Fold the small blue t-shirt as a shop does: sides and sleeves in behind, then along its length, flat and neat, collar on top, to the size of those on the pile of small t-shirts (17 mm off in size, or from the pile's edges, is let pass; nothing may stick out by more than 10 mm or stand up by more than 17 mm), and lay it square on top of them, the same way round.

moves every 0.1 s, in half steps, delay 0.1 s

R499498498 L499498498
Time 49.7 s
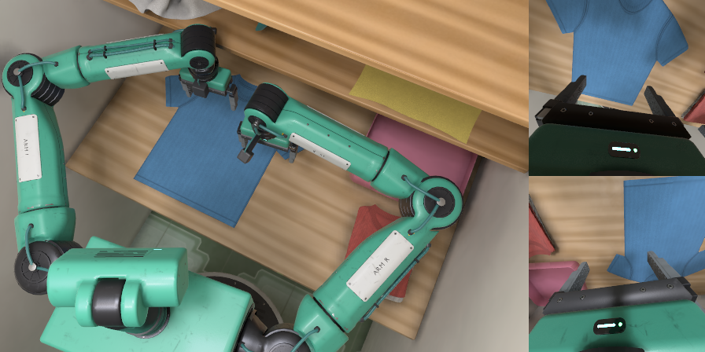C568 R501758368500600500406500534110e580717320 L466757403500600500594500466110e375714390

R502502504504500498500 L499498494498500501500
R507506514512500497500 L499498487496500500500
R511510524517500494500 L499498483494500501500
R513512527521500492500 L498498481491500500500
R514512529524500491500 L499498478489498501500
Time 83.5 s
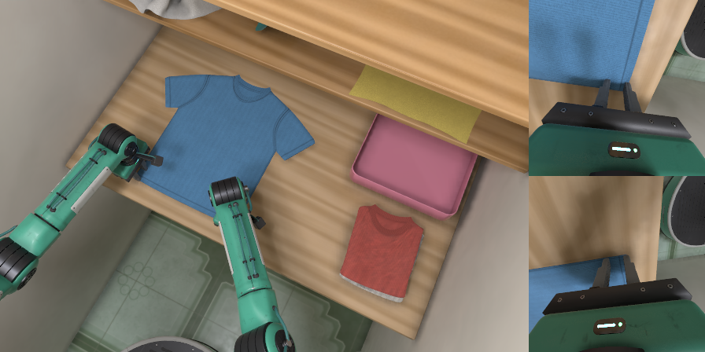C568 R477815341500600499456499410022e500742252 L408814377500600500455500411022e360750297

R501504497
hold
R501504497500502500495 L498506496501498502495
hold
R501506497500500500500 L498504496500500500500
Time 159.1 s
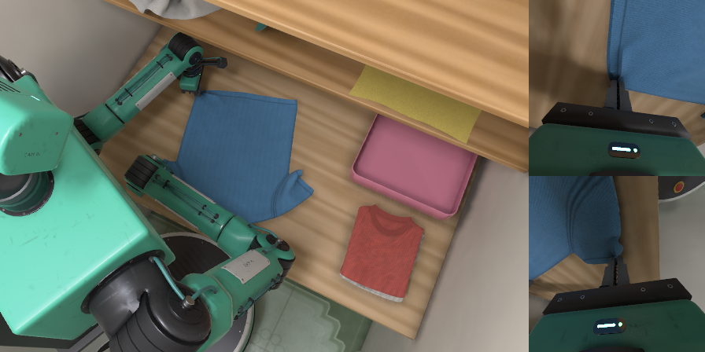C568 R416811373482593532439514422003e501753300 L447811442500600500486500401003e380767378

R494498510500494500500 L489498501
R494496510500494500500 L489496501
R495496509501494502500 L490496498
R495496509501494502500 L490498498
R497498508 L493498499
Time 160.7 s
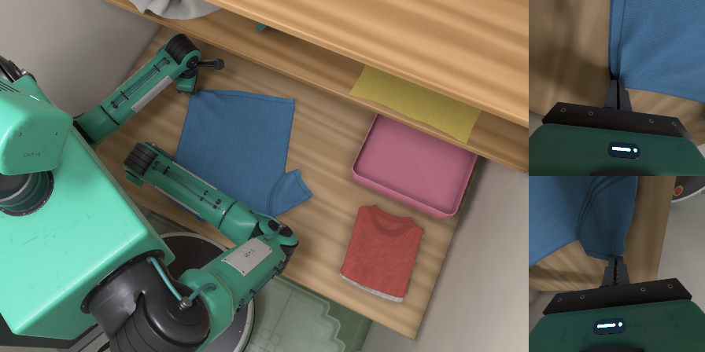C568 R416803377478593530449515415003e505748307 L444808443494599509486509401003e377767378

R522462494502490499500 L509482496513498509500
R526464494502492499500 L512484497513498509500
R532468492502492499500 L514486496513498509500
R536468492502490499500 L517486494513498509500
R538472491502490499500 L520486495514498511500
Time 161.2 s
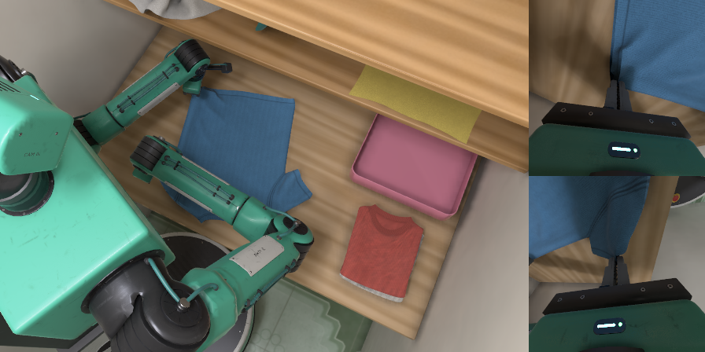C568 R423793376476593529457517411003e514743307 L447804443485597521487519403003e380767378

R544476490504490498500 L520488495516498510500
R549482490504490498500 L522492494516498510500
R550486490502490499500 L523492493515496508500
R555492490502490499500 L524494495515496508500
R555498490502490499500 L524496495516496510500
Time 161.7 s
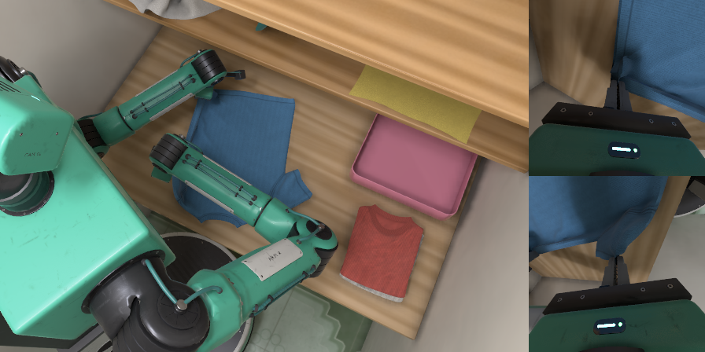C568 R436788374475592529466519408003e526736302 L453802442476591533487531406003e386767379

R557504489502490499500 L526498494513496509500
R557510489502488499500 L525502493509496509500
R558516488502488499500 L526504494505496511500
R557520489500490500500 L526506494503496512500
R555524490500490500500 L526508494503496512500
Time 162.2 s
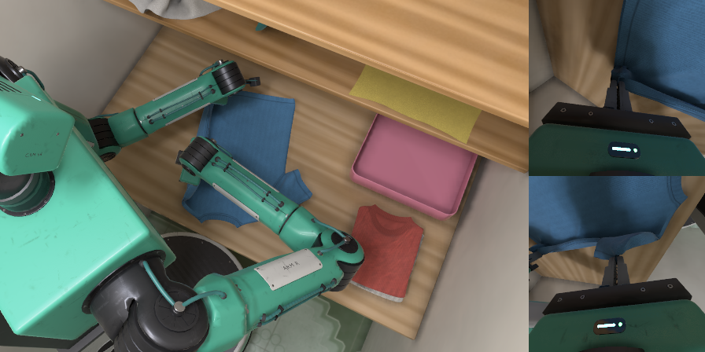C568 R452791372472592527476521405003e537731293 L460803441465585540487538408003e396766380

R553526490500490500500 L523508493502496510500
R549528490500490500500 L522508494501496511500
R544528490500490500500 L520510495501496511500
R540528492500492500500 L518510496502496510500
R537526494500492500500e515486489 L516508497502496510500
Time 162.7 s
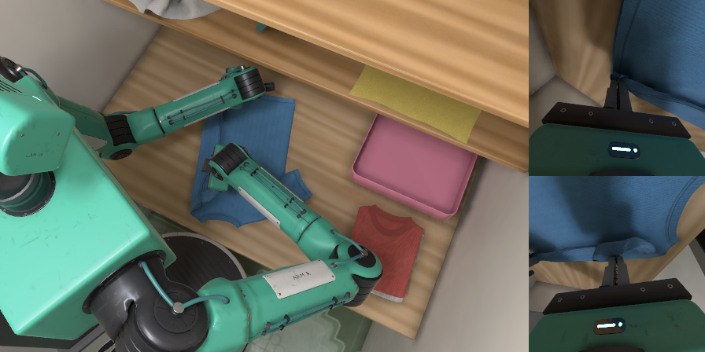C568 R466799370470592524485520403003e542727287 L467806440455580539487538408003e406764382

R532526494500490500500e512486492 L514508496502496510500
R528524493500490500500e508492494 L512508497502496508500
R522522494500492500500e505496496 L509508496
R518520496502492499500e504496498 L508506498
R514518496502492499500 L505504497500500500500
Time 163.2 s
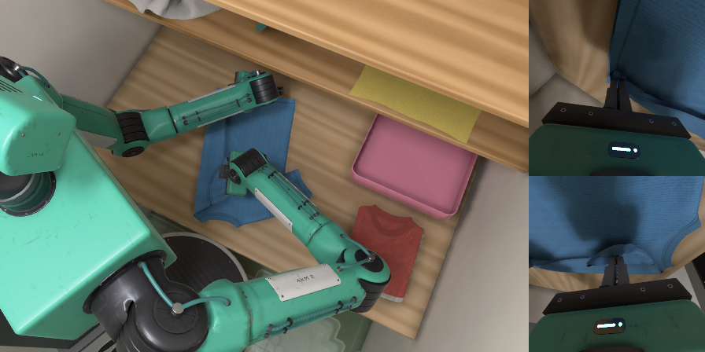C568 R474806369467592522492520402003e544725285 L470809439448576539487538408003e413762382

R510516498500492500500 L504504498
R505516497500492500500 L502504499
R504514498500492500500 L500504500
L499502498
R499500498
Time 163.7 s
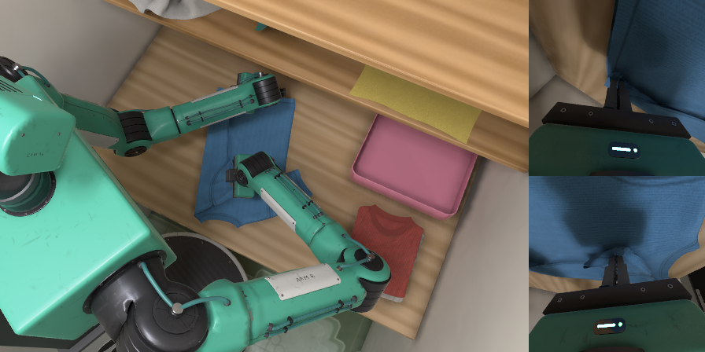C568 R476811368466592519500521402003e544725286 L471810439448576539487538408003e414761382

hold
hold
hold
R497496499500498504500
R497494499500494513500 L497496499501500502500
R497490499500492520500
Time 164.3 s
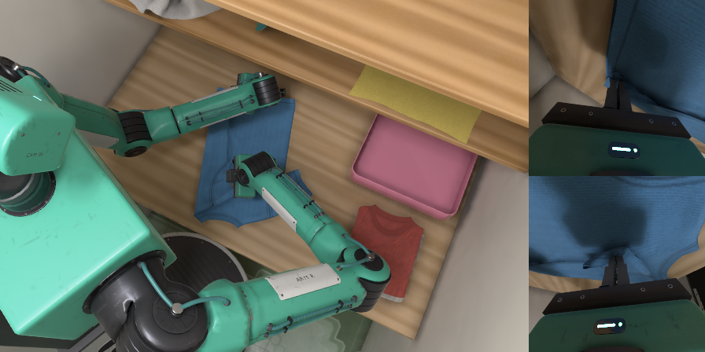C568 R476810368461590519501520402003e544725285 L471810439447576539487538408003e414761382

R497488499500490524500
R496486500498488529500 L497496499
R496486500500488533500 L497494499
R496486500500488533500
R495486498499488531500 L497496499
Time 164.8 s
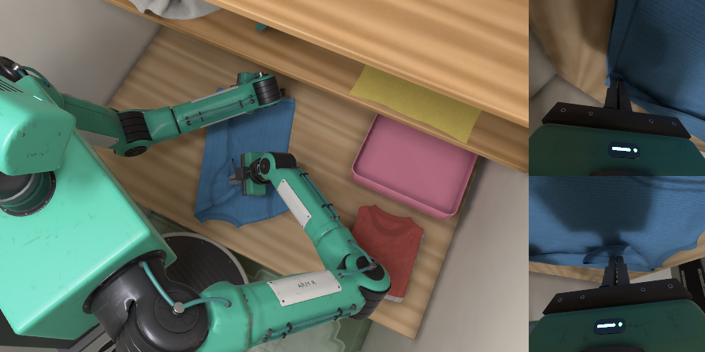C568 R475807368436576512505520402003e543728282 L471810439447576539487538408003e414761382

R496486500498488529500 L497494499
R496488500498488528500
R496490500498490523500
R497492499500494518527 L498498501500500500527
R497494499
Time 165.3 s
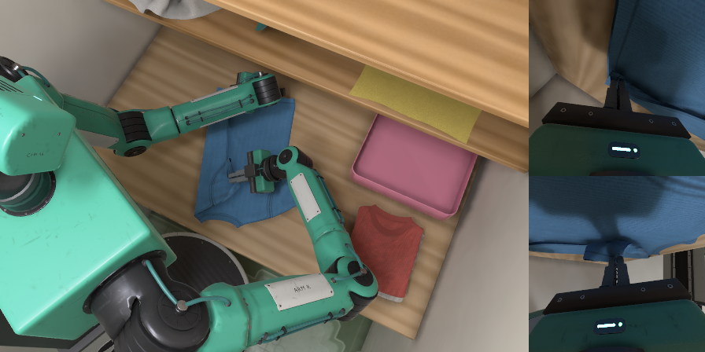C568 R475804368419559504510521403013e538734282 L471809439447576539487538408008e414761382

L497496499
R497498499500498500500
R499498498500500500520 L499498498499500498520
R502496499500502491500e512486503 L502498499498502496500
R505496497502504481500 L505496497499504494500
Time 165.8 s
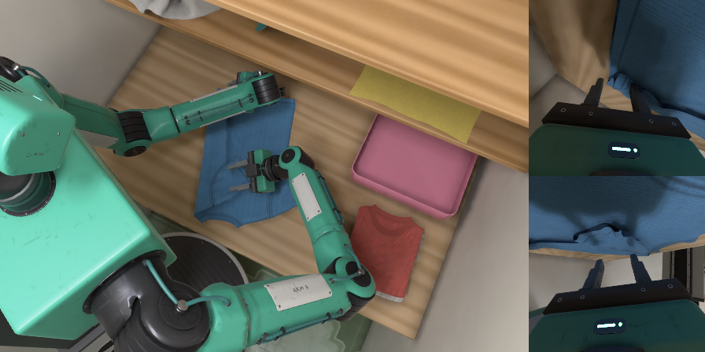C568 R475804368420560505510520403050e539733282 L471809439448576538487537408050e413762382

R507494497502504477500 L507492497500504491500
R511490495502506477500 L509490496498502492500
R514486496502506477500 L514486496498502492500
R516482497503504479500 L516482497498504492500
R516478497501504479500 L516478497498504492500
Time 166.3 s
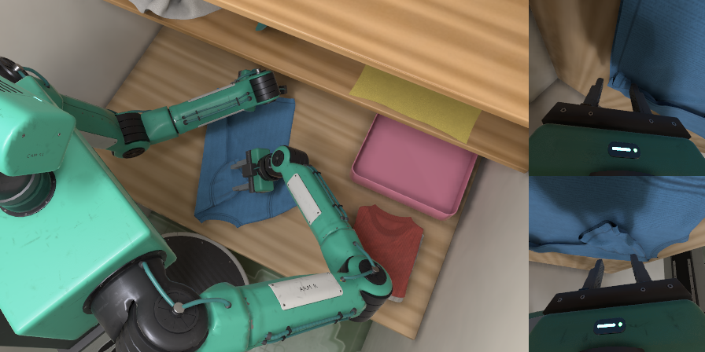C568 R478801368435575510510521403050e546725281 L475806439456581539487537408050e413762381

R514474496501504478500 L514474498500504491500
R510470498502504477500e523456511 L512470497500504491500
R507470497501504479500 L507470497498502492500
R504480498501504488500 L504480498
R499492498500502496500
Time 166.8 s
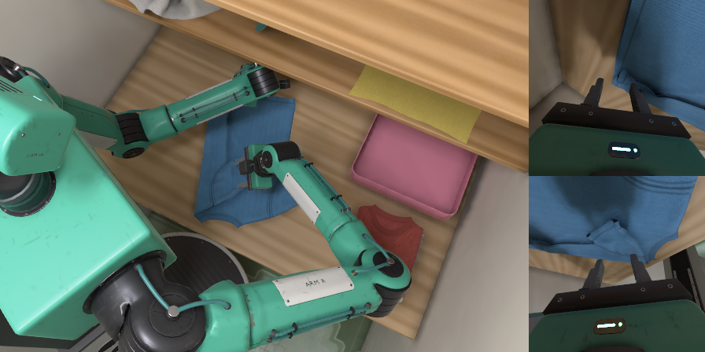C568 R481795367450585513510521403050e551716283 L478800438462584540487538408050e412762381

hold
hold
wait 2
L497498499
R496500500
hold
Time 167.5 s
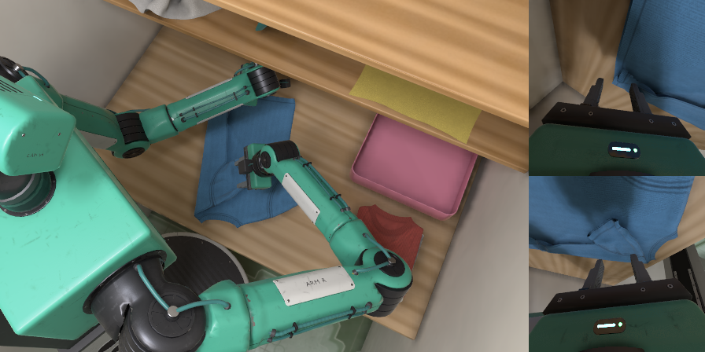C568 R481794367450586513509521403050e551715283 L478800438462584540487537408050e412762381

L497498499
R499498498
hold
R502498499499500498510 L493498499495504494480
R506498499499500494500 L484500494484508485500
R511496499498502492519 L473502495477508480468
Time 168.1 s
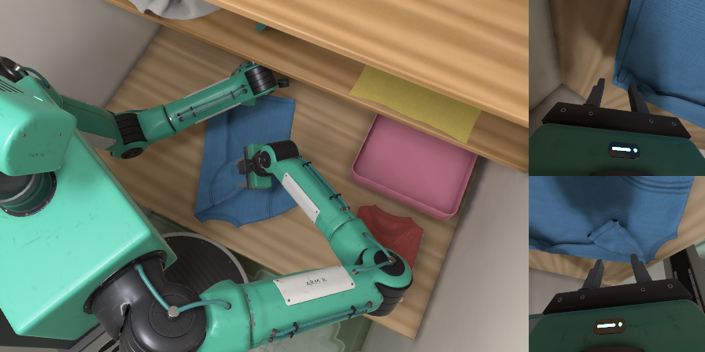C568 R482794367452587513510520403060e551715283 L476800438468588536486533407029e409763381

R513496499498502492500 L467504500475506479500
R517496499500502491510 L462508504475506479500
R520496500498502490500 L461514505475506479500
R522496499498502490510 L464518504475504479500
R522496499498502492500 L470522503475502481500
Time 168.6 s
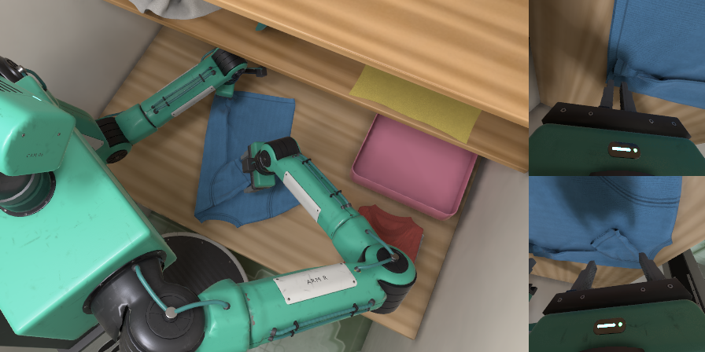C568 R487794368460591513509518402090e553712284 L467803439488598515485513402012e397766379

R523496498498502492510 L479526503478502482500e488502493
R526496499500502491500 L489528501480500485500
R526496499500504491510 L499524498486500489500
R525498497498504492500 L503520496
R525496497498502490500 L507514497
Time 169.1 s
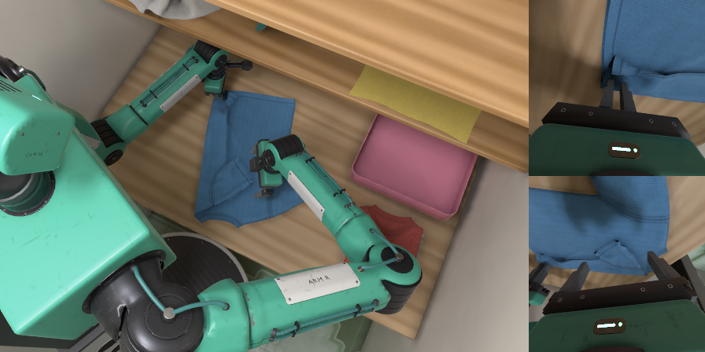C568 R494793367467594513508516402110e554709283 L465810439500600500485500401012e395766377

R527496496498502490500 L512506497
R527496496498502492500 L516498497
R527498496498502492500 L518492496
R526498494498502492500 L517488494
R528498493498502492500e507484501 L517488494
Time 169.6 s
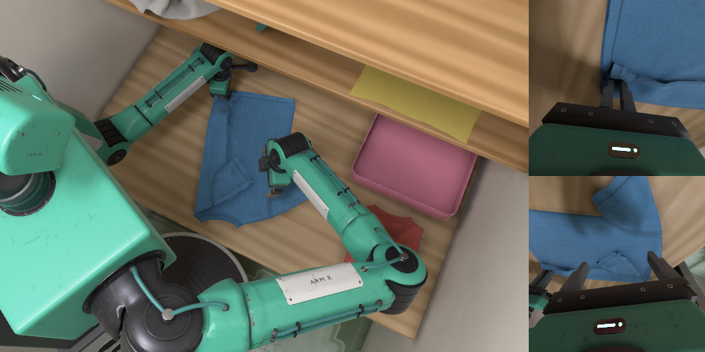C568 R501793367474596512507514401110e555706283 L469810439500600500485500401012e398766378

R526498494499502489500 L520488495
R526498494499502489500 L522488496
R523498493498502492500 L521492497
R523498493498504492500 L520500495
R523500493498502492500 L520504495
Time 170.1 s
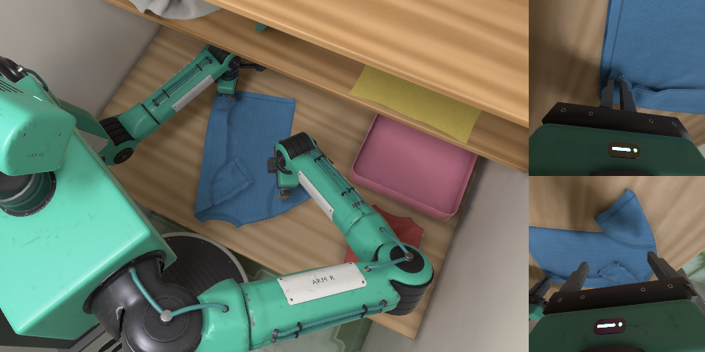C568 R509793366483598511506512401110e557703282 L474808438500600500485500401012e402765379

R521500492498502492500 L520508495
R521500492498502490500 L520512495
R519500493498502490500 L515512495
R518500491500502491500 L512512497
R518500491500502491500 L508508498
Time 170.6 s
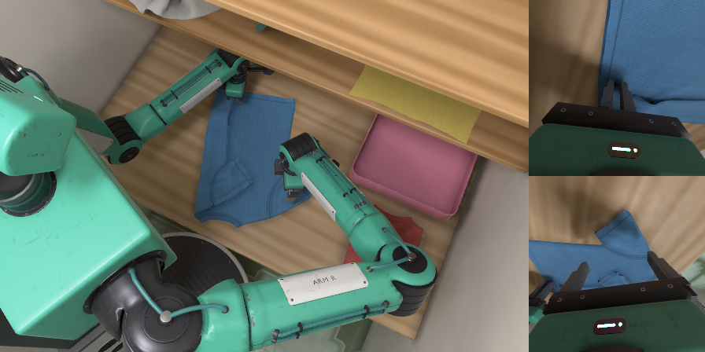C568 R515793364492599510505511401110e558701281 L480812437500600500485500401012e407764379

R516500492498504492500 L505500497
R514500493498504490500 L504488498
R512500492498502492500 L506476499502500499500
R508500494 L514466496505500497500
R508500494499500498500 L523462493510500498500
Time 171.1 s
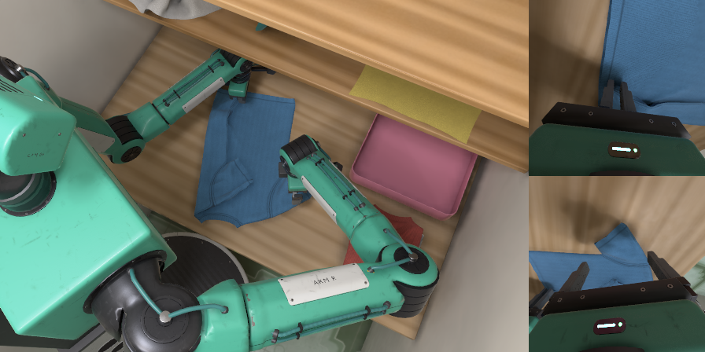C568 R519794362499600509503509400110e558700281 L483808436501600502485502401012e408764379

R506500495499500498500 L532460494513500499500
R505498497 L531468494511500499500
hold
L502496499
hold
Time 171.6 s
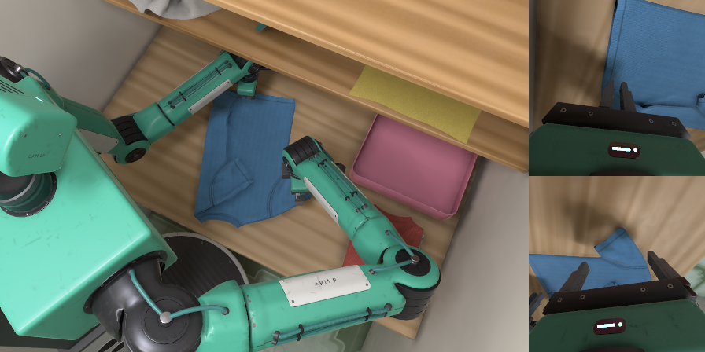C568 R521794362499600509504509400110e558700280 L489802435501600509485509401012e411763379

hold
R502502499499494498484 L512496497499500498516
R504504500497488499467 L529496495497500499500
R509506500497486499500 L544498495
R511510499497486499478 L550498494496500502500
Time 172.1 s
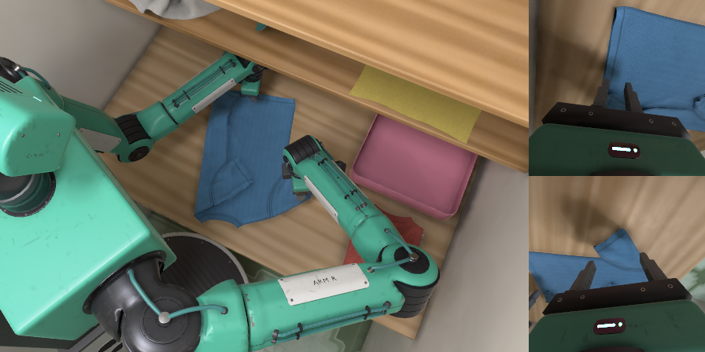C568 R522795362500600507511507401077e558699281 L494802435502600507485508401028e416762380

R511512499497486499500 L554498492
R511514499497484499484 L555498494497500499500
R509516500497484499500 L554502492497500499500
R510516502497486499484 L552504493
R510518502499486498500 L548506493497500499500
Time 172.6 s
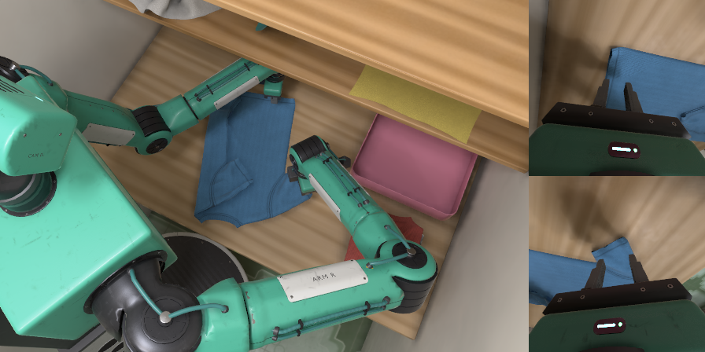C568 R526799362499600504525504403028e557700283 L509803434501600505486505401028e429755382

R509522500499486498500e495502513 L543506493
R506522499497486499500 L536510496497500499500
R504522500497486499500 L530512497
R502524499497486499500 L522514496498500501500
R502522499497486499500 L515514495498500501500
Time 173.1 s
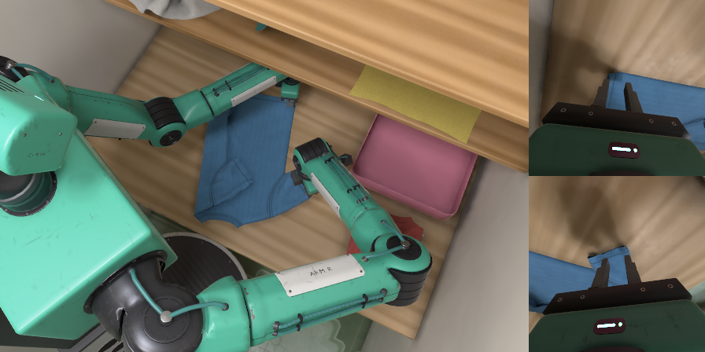C568 R528806363500600502538502407029e556702286 L519806433500600502485502401028e438749384

R502520499497486499500 L510512498497500499500
R502520499497486499500 L505512497497500499500
R497516499 L502510499497500499500
R497512499499496498500 L499508498
hold
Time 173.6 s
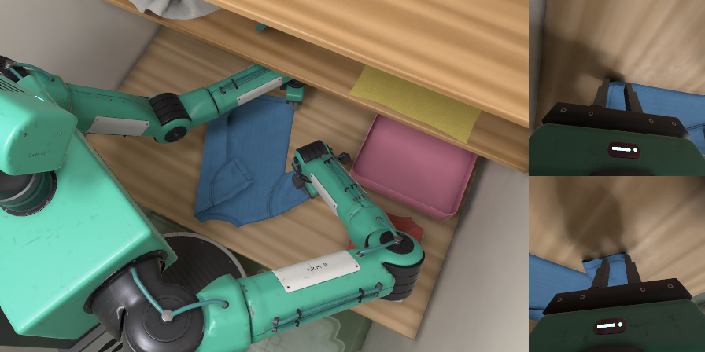C568 R528811363500600500546500411029e554704288 L521810432500600500485500401028e440747385

L497500499
hold
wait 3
R497502499 L497502499
R497508499 L496508497
R497512499 L495510498
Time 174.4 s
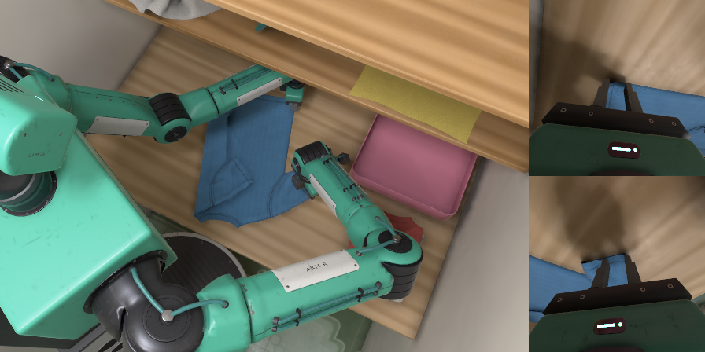C568 R528812363501600500547500412029e554705289 L521811432501600500485500401028e440747385

R500512500 L496512497
R499510498 L497510499
R497506499 L498506501
R497504499 L497504499
R497504499 L497504499
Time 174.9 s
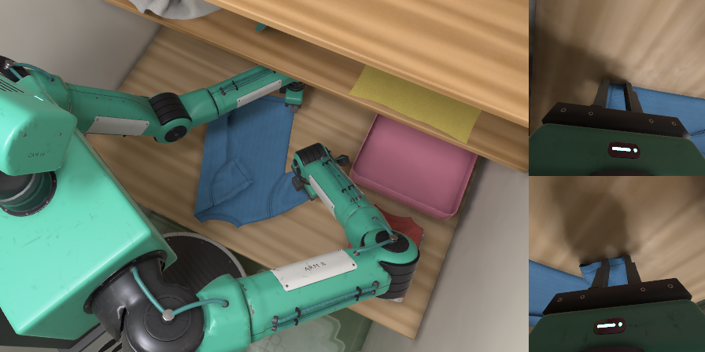C568 R528815363501600500547500411029e553707289 L521814432501600500485500401028e440747385

hold
L497506499
R497504499
L497504499
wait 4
R497504499500500500495 L496504497500500500495
L497504495
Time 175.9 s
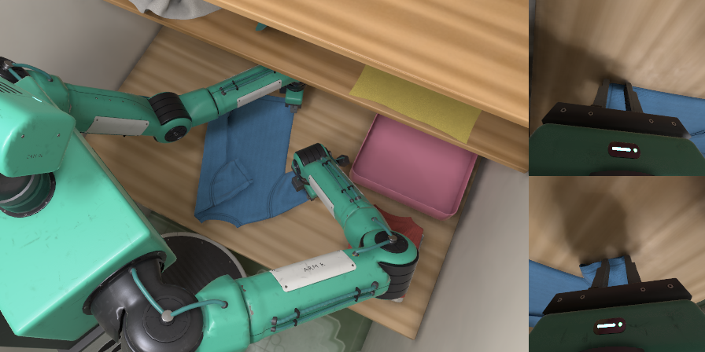C568 R528815363501600500547500411028e553707289 L521814432501600500486500401028e440747385

R497504499500500500490 L497504495500500500490
L497504493
R498504496500500500497 L496504491498500501497
L496504491
R499504498498500501496 L497504493500500500496
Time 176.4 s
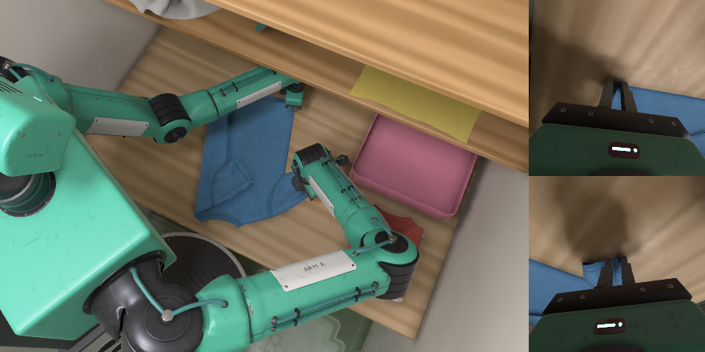C568 R528815363501600501547500411015e553707289 L521814431500600500486500401015e440747385

L496504491
R499504498500500500497 L496506491500500500497
hold
R499502498500500500495 L497504493497500499495
R499504498
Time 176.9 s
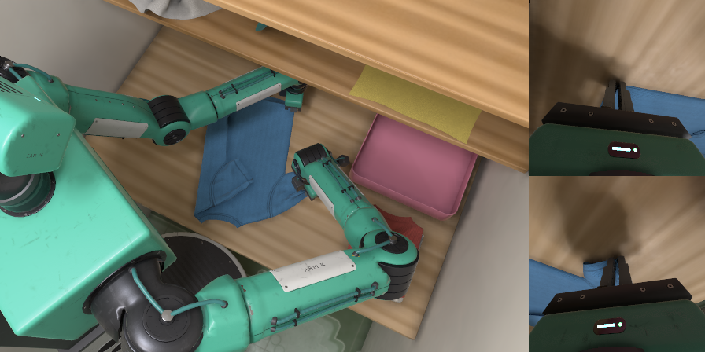C568 R528815363500600501547500411004e553707289 L521814430500600501486501401002e440748384

L495506494
hold
hold
hold
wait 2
R497486499504502498500 L496496495501500497500
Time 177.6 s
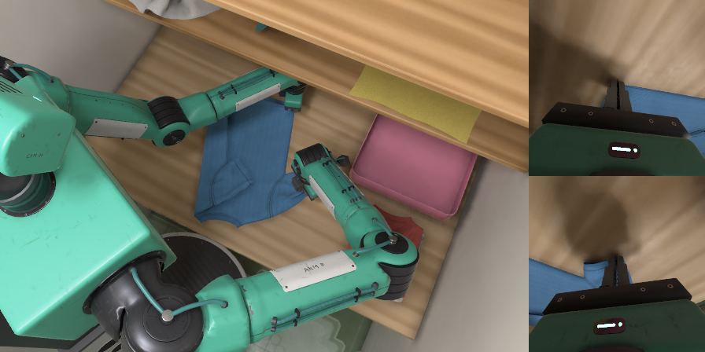C568 R528815363500600501547501411004e553707289 L521814429501600500486500401002e439748383

R496470500507506497500 L496488495501500493500
R492460502511508495500 L495482498499500489500
R487460501513508494500 L493480499500500487500
R484462503513508494500 L491480500500500487500
R482464504513510494500 L489482501500500487500
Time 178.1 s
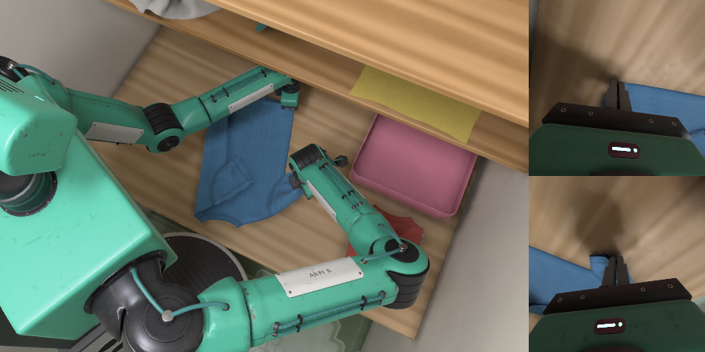C568 R526805363505599510541508409004e556703284 L520810429510599501486502401002e433753380

R478464506514510496500 L488482503500502487500
R474464506514510496500 L486484502500502487500
R468466506513510494500 L484484503502500486500
R463468506514512493500 L479484503501500484500
R460472508514512493500 L477486502501500484500
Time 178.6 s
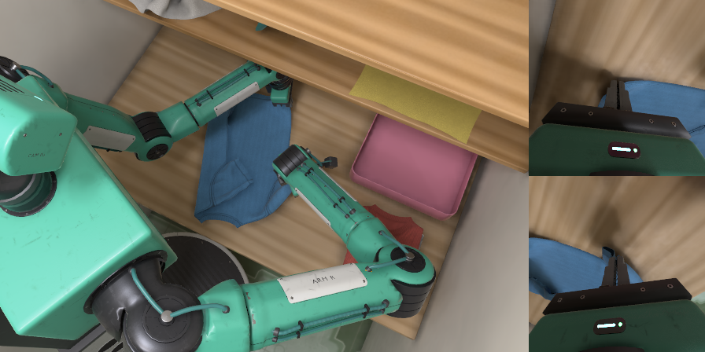C568 R519796365512597522532518407004e557703281 L516806430524597502486505401002e425759377

R458476509514512491500 L477488502501500484500
R453480509514512491500e488518517 L476490505501502484500
R449486509514512491500e485524520 L474492506501502484500
R447490510515514491500e480532523 L473494504501502484500
R446496508515514491500 L470496503499502485500
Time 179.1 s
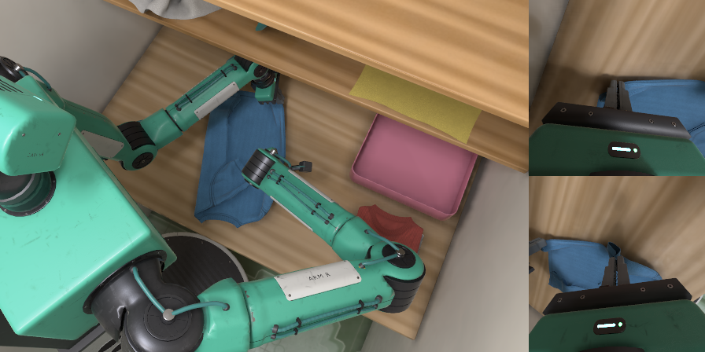C568 R506792368522592533522528407004e553709285 L509803431538592503485509401002e414763373

R444502509511514490500 L469498506499500485500
R444506509508514489500 L470502503499500485500
R444510509506514489500 L471504505499502485500
R446516508504514489500 L471506505499502483500
R448520507501514488500 L473508504499502483500
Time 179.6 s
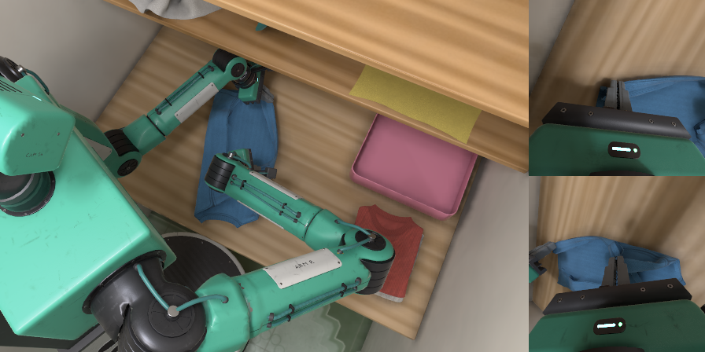C568 R492794370535586536513534407004e543721295 L502804432551586501486510402002e404766370

R450522506501514488500 L472510502498502486500
R452524505501514488500 L475508503498502486500
R455524503501514488500 L477508502498502486500
R460522504501514488500 L480508500498502486500
R463522502501514488500 L480510500498500486500
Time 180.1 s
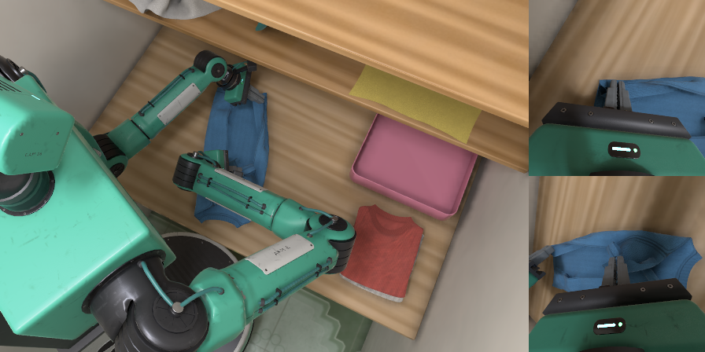C568 R479800372549581531504534406004e528732306 L495807433562578499485510402002e395768367

R468520502499512489500 L483508501498500486500
R474518501500512491500 L485508501498502486500
R478518499500512496500 L489506501
R482516500501510497500 L491506500501500497500e500502496
R486514498500508500500 L493506499
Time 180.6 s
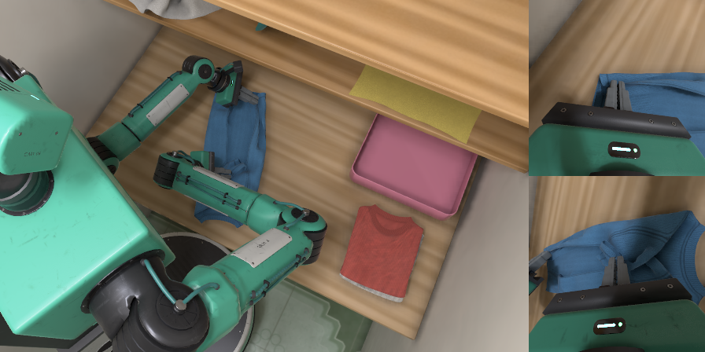C568 R472806373558578525496534406004e516739310 L492809434570572497486510402002e391769366

R490512498500508500500 L495506498
R492512497500508500500 L495504498
R495510498500506500500 L496504497
hold
hold
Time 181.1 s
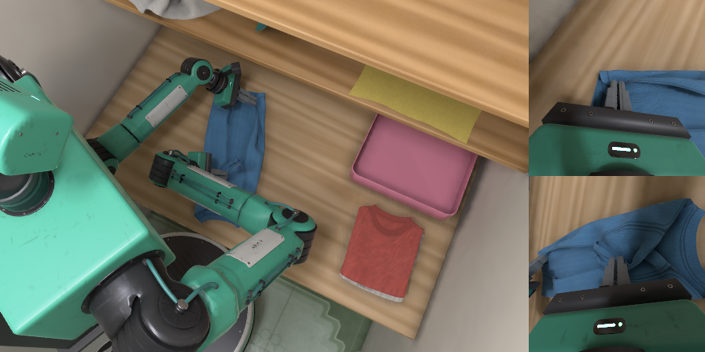C568 R470809372559578522491533406004e513741311 L491811434570572497486510402002e391769365

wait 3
R501500497
hold
hold
R501498497
hold
hold
R501486497503500501500e509490505 L504494498499500498500
R504474498 L506488499
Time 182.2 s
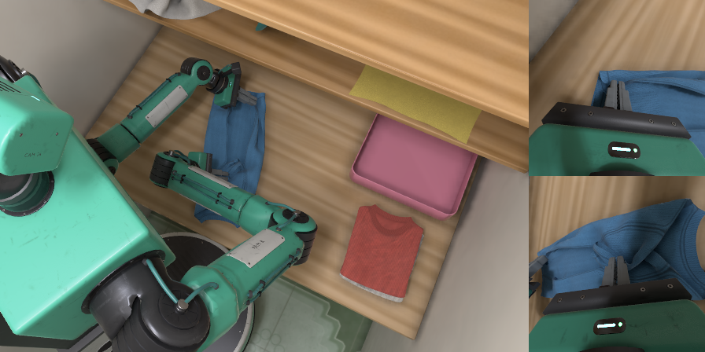C568 R471809372559578522490534406004e514740311 L491811434570572497486510402002e391769365

R505468497501496502500 L510486498500500496500
R506466495 L512484497
R510466493500496500500 L512482497501500497500
R513466494502494499500 L512482497501500497500
R514466493502492499500 L514484496
